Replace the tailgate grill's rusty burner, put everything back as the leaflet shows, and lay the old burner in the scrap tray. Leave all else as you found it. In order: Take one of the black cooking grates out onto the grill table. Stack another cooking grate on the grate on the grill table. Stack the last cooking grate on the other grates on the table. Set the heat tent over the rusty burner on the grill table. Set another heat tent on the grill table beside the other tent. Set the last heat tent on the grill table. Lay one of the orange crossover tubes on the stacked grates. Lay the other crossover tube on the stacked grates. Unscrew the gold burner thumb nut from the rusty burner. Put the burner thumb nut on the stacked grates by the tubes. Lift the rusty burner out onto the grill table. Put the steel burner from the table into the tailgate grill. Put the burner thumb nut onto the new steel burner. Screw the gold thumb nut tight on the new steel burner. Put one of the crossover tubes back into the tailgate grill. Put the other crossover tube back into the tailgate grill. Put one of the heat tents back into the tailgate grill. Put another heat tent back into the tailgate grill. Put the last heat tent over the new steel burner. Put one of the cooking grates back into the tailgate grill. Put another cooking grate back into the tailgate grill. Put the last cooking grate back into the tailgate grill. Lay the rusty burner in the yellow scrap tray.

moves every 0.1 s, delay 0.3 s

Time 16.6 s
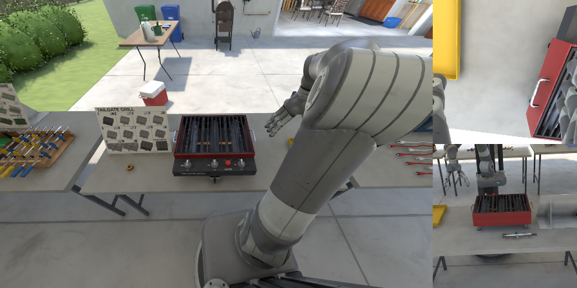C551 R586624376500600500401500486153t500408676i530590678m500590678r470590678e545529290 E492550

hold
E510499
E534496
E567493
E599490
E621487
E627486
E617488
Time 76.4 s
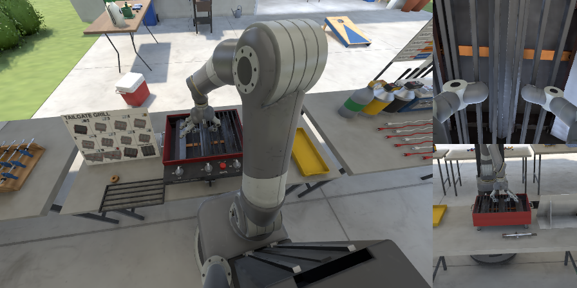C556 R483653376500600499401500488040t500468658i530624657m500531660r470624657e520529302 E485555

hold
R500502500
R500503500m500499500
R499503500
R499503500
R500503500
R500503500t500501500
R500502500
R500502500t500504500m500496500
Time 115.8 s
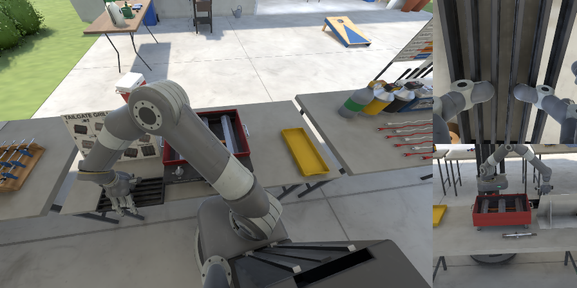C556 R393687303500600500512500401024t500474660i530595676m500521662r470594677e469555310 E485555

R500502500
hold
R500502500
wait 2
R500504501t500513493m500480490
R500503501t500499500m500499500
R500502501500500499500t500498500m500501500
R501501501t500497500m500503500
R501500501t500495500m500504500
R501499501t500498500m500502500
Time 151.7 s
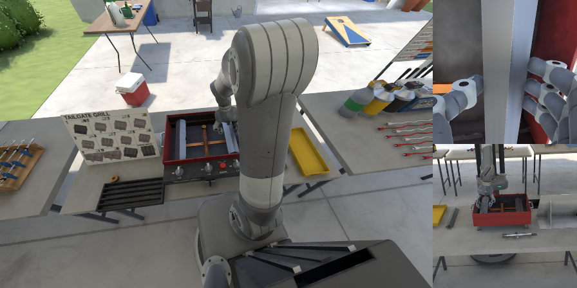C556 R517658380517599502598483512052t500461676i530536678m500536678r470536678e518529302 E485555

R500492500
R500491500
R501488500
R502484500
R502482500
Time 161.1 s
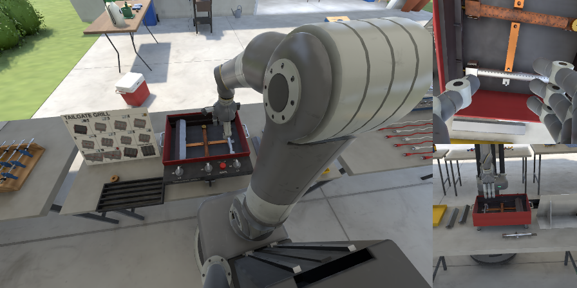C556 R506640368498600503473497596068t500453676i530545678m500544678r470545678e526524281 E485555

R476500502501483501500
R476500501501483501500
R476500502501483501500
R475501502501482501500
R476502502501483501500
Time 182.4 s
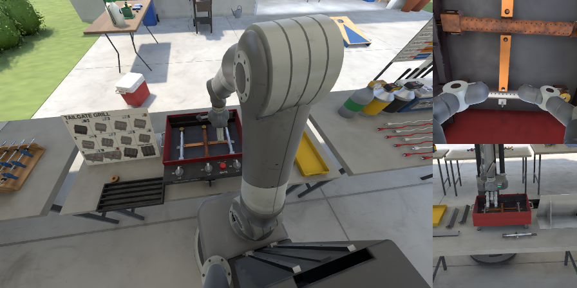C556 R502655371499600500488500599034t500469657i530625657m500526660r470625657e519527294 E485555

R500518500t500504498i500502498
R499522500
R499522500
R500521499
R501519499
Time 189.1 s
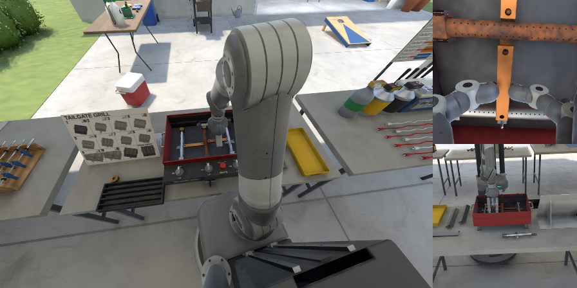C556 R501665371499600500488500599010t500481658i530604673m500514661r470595677e517528299 E485555

R497481498500499500500
R489479494500496500500
R480476490499493499500
R475475488499491499500
R473477487500490500500
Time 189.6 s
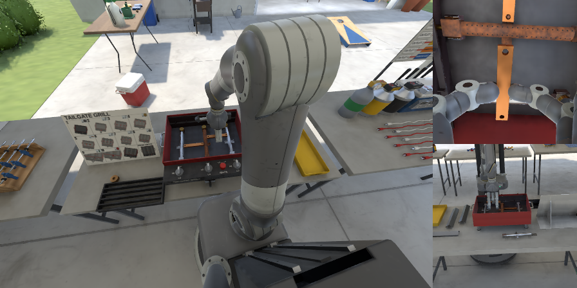C556 R500654370499600501487499599010t500481658i530604673m500514661r470595677e519526292 E485555

R469486482500489500500
R463495475499487500500
R459500473499485500500
R459501473500485500500
R459501473500486501500
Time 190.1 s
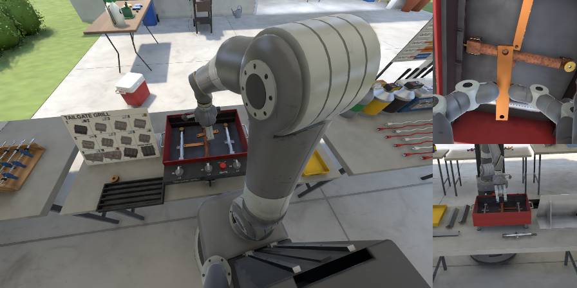C556 R484643362500600500468500595010t500481658i530604673m500514661r470595677e520524284 E485555

R458501473499486501500
R458500474499485500500
R458499474500485500500
R457499473500486501500
R457499474500486501500
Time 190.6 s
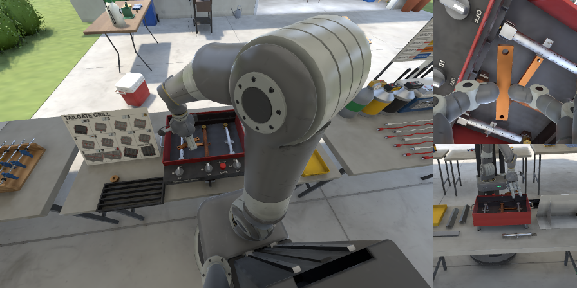C556 R461644347500600500442500582010t500481658i530604673m500514661r470595677e516525283 E485555

R458500475499486501500
R459500475499486501500
R459500474500485500500
R459499474500485500500
R458499474500486501500e478507501
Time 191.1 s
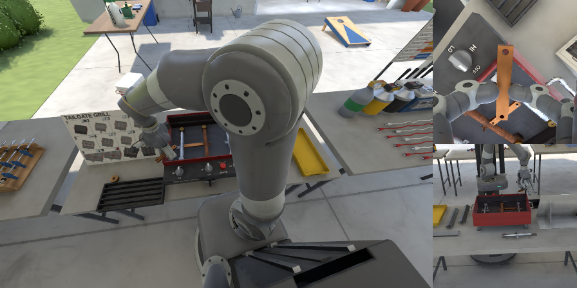C556 R437643332500600499422500563010t500481658i530604673m500514661r470595677e508527286 E485555

R458500476500486501500
R459506479500486501500
R461513484500486501500
R461517484500486501500
R460518484500487501500
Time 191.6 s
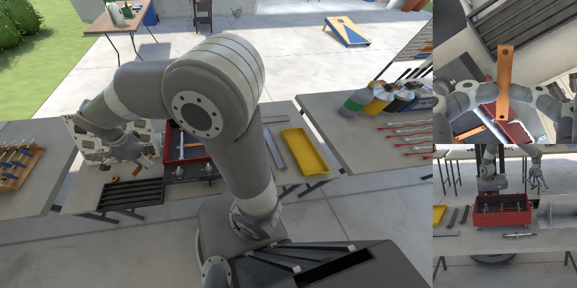C556 R414643319501600500408501538010t500481658i530604673m500514661r470595677e494531289 E485555

R459518483500487501500
R459518484500487501500
R459518484500487501500
R459518484500486501500
R459517484500486501500
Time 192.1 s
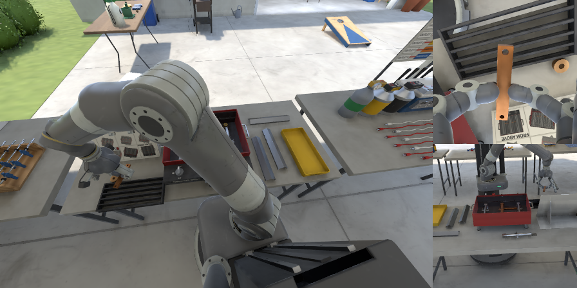C556 R391653309501600500401501513010t500481658i530604673m500514661r470595677e476542293 E485555

R463517485500488501500
R477522491500493501500
R491528497
R497531500
R498532501
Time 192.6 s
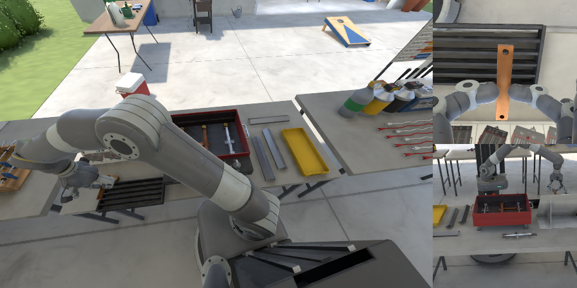C556 R370663301501600499401501489010t500481658i530605673m500514661r470595677e459557294 E485555

R498533501
R499530501
R500519500
R501508500
R500502501
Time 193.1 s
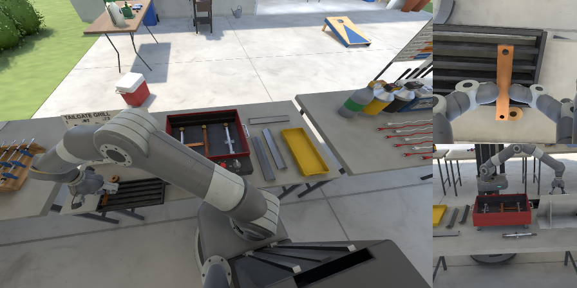C556 R367681301501600499401501488010t500481658i530604673m500514661r470595677e453566295 E485555

R500503501
R500504500
R501503500
R501503500
R501504500
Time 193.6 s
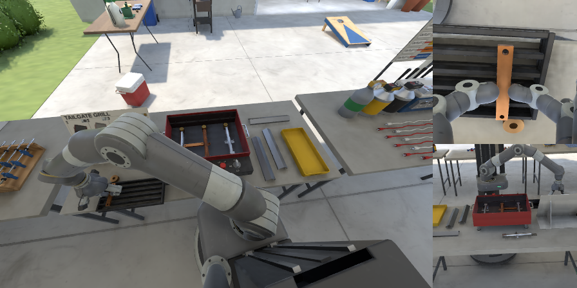C556 R367686301500600499401500488010t500481658i530604673m500514661r470595677e452567296 E485555

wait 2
R500503500t500503498i500502499m500494497
R500502500t500500501i500501500m500499500
Rt500498500m500502500
Rt500497500m500503500
Rt500496500m500505500
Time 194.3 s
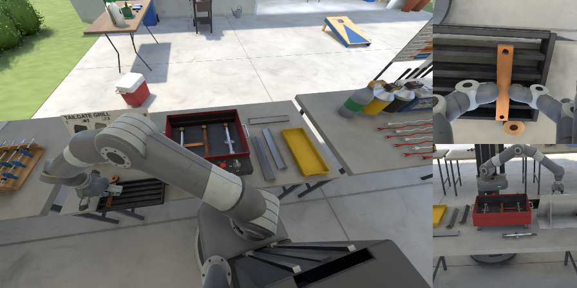C556 R367686301500600499401500488010t500480658i530605672m500514660r470595677e452567296 E485555

R500499500t500499500i500502499m500501500r500502499
R500494500t500493500i500508495m500509500r500511494
R500490500t500498500m500505500r500517491
R501489500t500495500i500513490m500508500r500517490
R500489500i500509493m500504500r500516489
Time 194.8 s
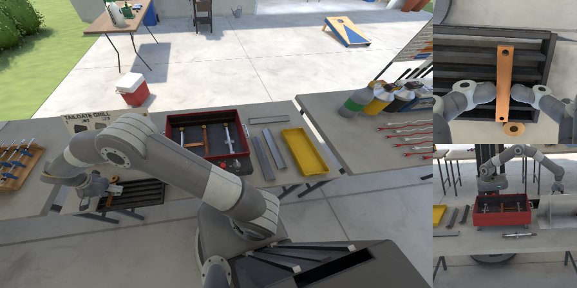C556 R367686301500600499401500488017t500477658i530605672m500517660r470595676e452567296 E485555

R500492500r500512491
Ri500513489r500511491
Ri500512490
hold
R501497501i500505496
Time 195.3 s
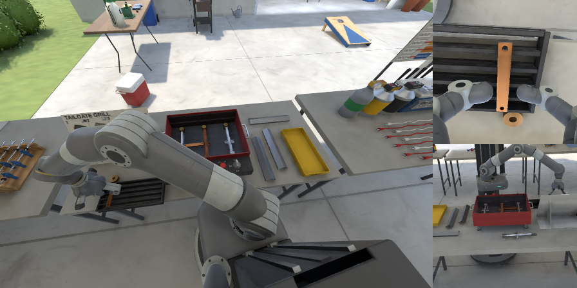C556 R367681301500600499401500488030t500473658i530613666m500525660r470620661e454565295 E485555

R504481502500501500500r500501499
R508464503500503500500t500499500m500501500
R509456503500503500500
R511459503500504500500
R522469509500508499500
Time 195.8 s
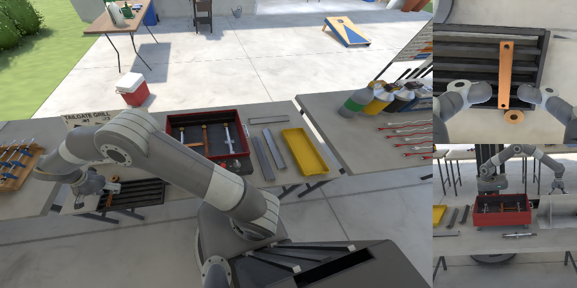C556 R369676302500600499401500490031t500472658i530624657m500526660r470624657e457560295 E485555

R535478516500512499500
R541482519500514500500
R542482518500515500500
R541483517499514499500
R541483519499514499500
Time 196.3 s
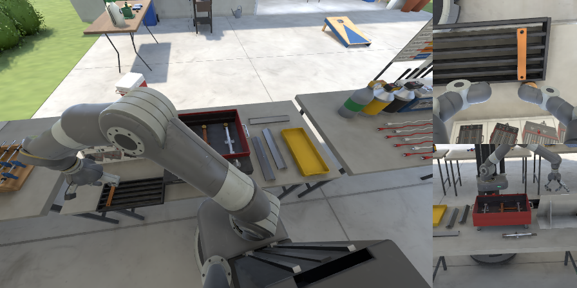C556 R381658307499600500400499505032t500471658i530624657m500526660r470625657e472545294 E485555

R541483520500515499500
R540483518500515499500
R539484517500514499500
R538486517500514499500
R535492520500515499500
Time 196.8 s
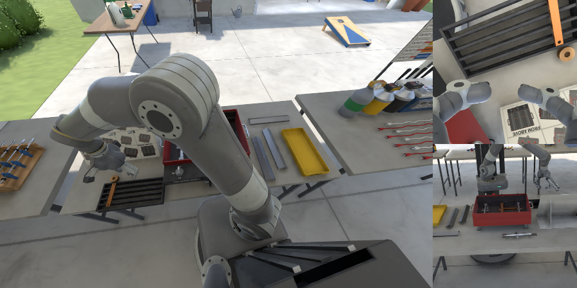C556 R404648317499600500406499533032t500471658i530624657m500526660r470625657e491533291 E485555

R531497524499516499500
R529501527499516499500
R530502527500516499500
R531501526500516499500
R531501526500516499500
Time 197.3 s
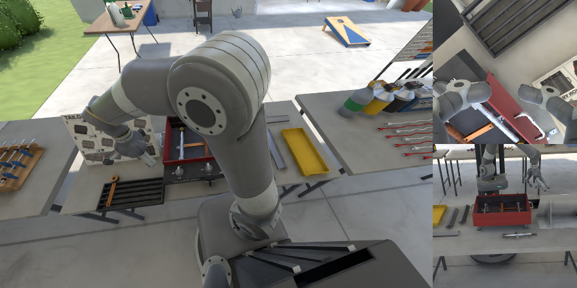C556 R424643328499600499419499559032t500471658i530624657m500526660r470625657e503528288 E485555

R530501526500516499500
R530502525500516500500
R530501525500516500500
R531500526500516499500
R531500526501516499500
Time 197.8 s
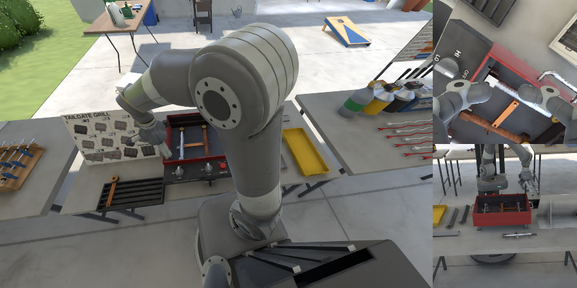C556 R441644342499600499442500581032t500471658i530624657m500526660r470625657e508527288 E485555

R531501525501516500500
R530501525500516500500
R527503524500516500500
R519510520500511499500
R512517515500506499500
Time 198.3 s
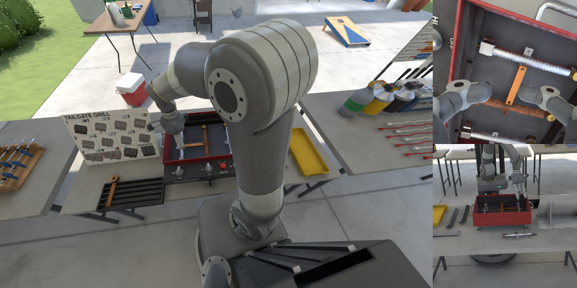C556 R458645356499600500470500595032t500471658i530624657m500526660r470625657e512527290 E485555

R508522513501505500500
R507522510501504500500
R504521505
R501521502t500501500m500499500
R501521500
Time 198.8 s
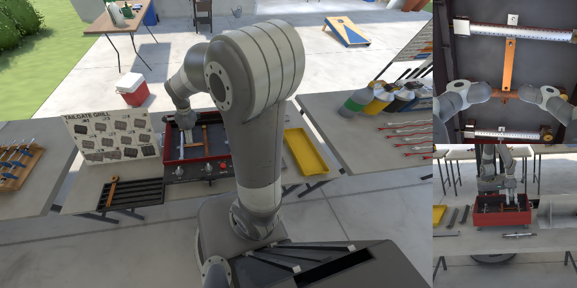C556 R466653366500600500487500599032t500471658i530624657m500526660r470625657e509529297 E485555

R501520500
R501520500
R500519500
R500512499
hold
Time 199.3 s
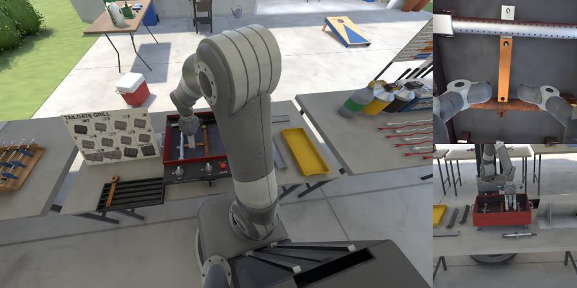C556 R467665367500600500487500599031t500472658i530624657m500526660r470625657e505532303 E485555

hold
hold
R500502501
R500505501
R500506500
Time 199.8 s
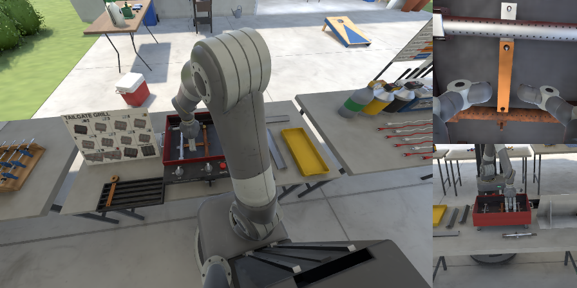C556 R467669367500600500487500599030t500472658i530624657m500526660r470625657e504533304 E485555

R500506500m500499500
R500505500t500502499i500498501m500496498r500498502
R500505500t500500499i500500499m500499500r500500501e495502501
R500503500t500501500i500501499
R500501500
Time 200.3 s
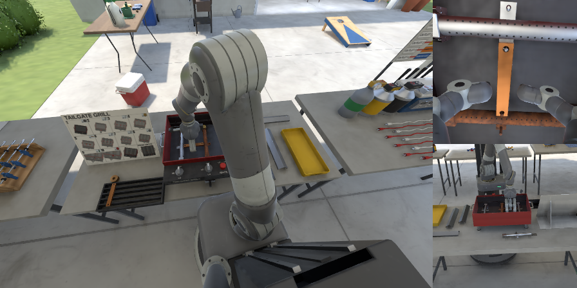C556 R467672367500600500487500599030t500472658i530624657m500525660r470625657e503534306 E485555

hold
Rr500501499
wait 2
Rt500505500m500495500
hold
Rt500505500m500495500
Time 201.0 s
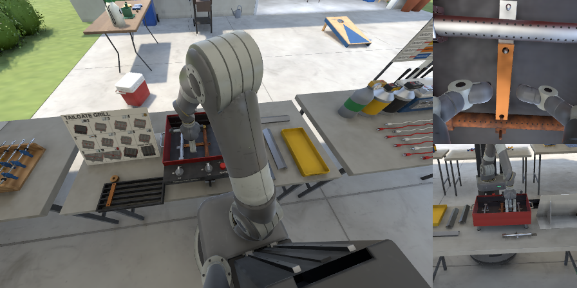C556 R467673367500600500487500599028t500473658i530625657m500524660r470623659e502534306 E485555

Rt500504500m500495500
Rm500495500
Rt500503500m500495500
Rt500504500m500495500
Rt500504500m500495500
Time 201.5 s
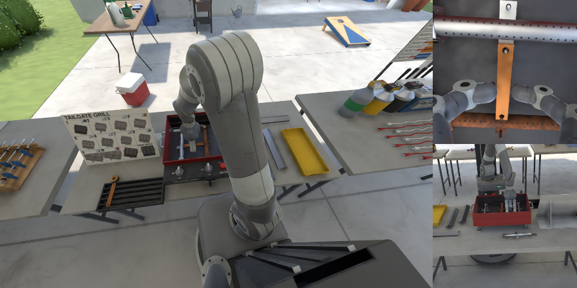C556 R467673367500600500487500599015t500479658i530625657m500517660r470623659e502534306 E485555

Rt500500499m500499499
Rt500502498i500497503m500495497r500500499
Ri500493506r500498502
Rt500504498i500493506m500494497r500496503
Ri500493505m500493497r500497503
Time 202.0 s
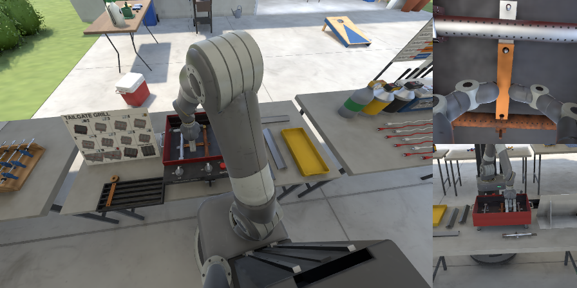C556 R467673367500600500487500599011t500480658i530625657m500514660r470622659e502534305 E485555

Rt500505498i500492506r500496503
Rt500505497i500492506m500492496r500497502
Rt500506497i500492505m500491496r500496503
Ri500492505m500490495r500494504
Rt500507497i500492505m500489495r500493505
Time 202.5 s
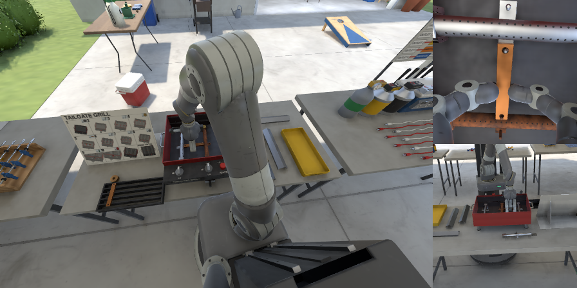C556 R467673367500600500487500599011t500480658i530613666m500514660r470615665e502534306 E485555

Ri500492505
Ri500492504r500494503
hold
R500500500i500496502r500497501
R500499500i500496502r500494503
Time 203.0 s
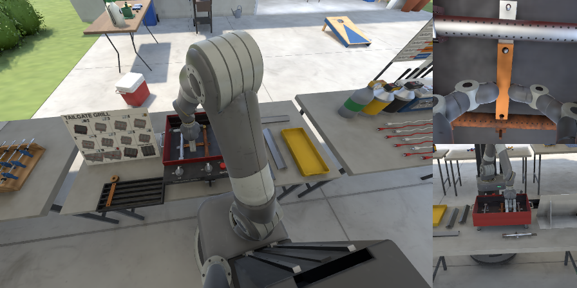C556 R467673367500600500487500599010t500481658i530601674m500514660r470607671e502534306 E485555

R500498500r500493504
R499497500
R499497500
R500497500
R500496500
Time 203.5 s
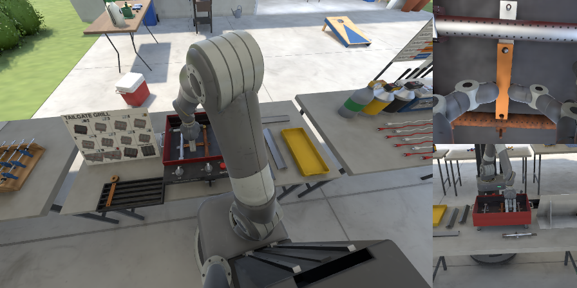C556 R467672367500600500487500599010t500480659i530595676m500514661r470598675e502534305 E485555

R500496500
R500497500
R500497500
R500496500
R500495500
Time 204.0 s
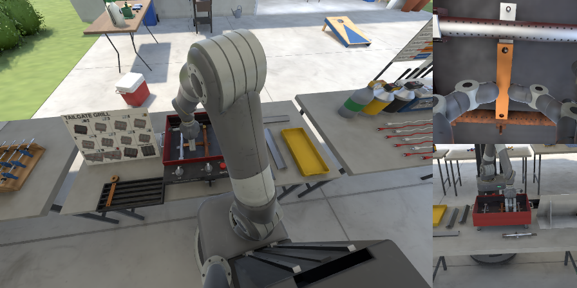C556 R467670367500600500487500599010t500480659i530595676m500514661r470597676e503533304 E485555

R500495500
R501496500
R501497500
R500498500
hold
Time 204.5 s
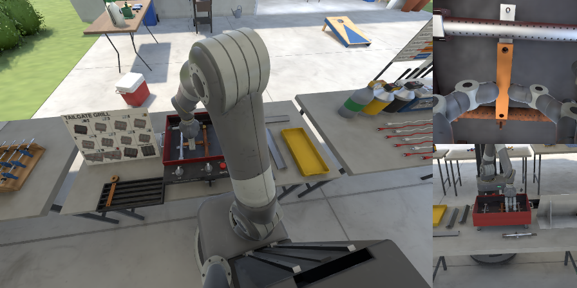C556 R467668367500600500487500599010t500480659i530595676m500514661r470597676e504533303 E485555

hold
hold
R500492500
R499484500
R499481499
R499482499
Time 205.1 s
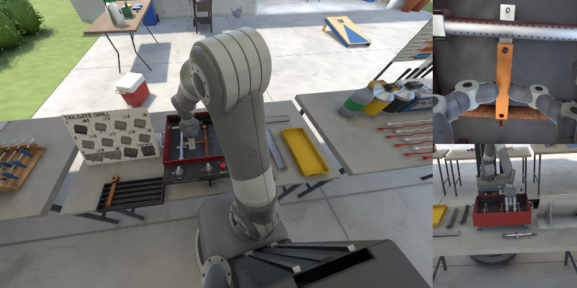C556 R467667367500600500487500599010t500480659i530595676m500514661r470597676e504532302 E485555

R499481499
R498481498
R491478493499495500500
R484476487499489500500
R480475485500486500500
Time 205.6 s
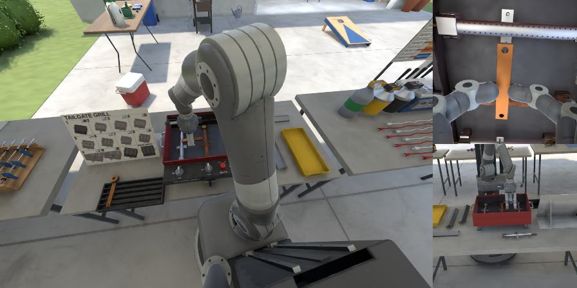C556 R466656366499600500487500599010t500480659i530595676m500514661r470597676e508529297 E485555

R480476484500486500500
R478486480500485500500
R476497474500484500500
R474501471501483501500
R473501471501483502500
